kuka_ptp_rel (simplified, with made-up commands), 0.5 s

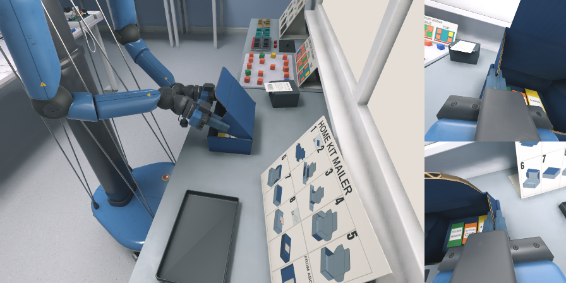R joints -37 -15 96 -56 -38 70, 476 -62 121, 89 3 -46, 1 -100 -3, 7. L joints -29 -17 79 -117 -40 130, 469 146 106, 99 10 -10, 11 -99 4, 2. Torso joints 755. Base. Camera 584 -740 675, -17 72 -67, 98 19 -4

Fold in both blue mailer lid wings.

R: PTP_REL {A1 1.05, A2 -2.80, A3 14.90, A4 25.82, A5 -16.39, A6 -27.14}
R: GRIP(19.8)
L: PTP_REL {A1 0.23, A2 0.03, A3 -0.24, A4 -0.92, A5 0.08, A6 0.65}
L: GRIP(0.3)
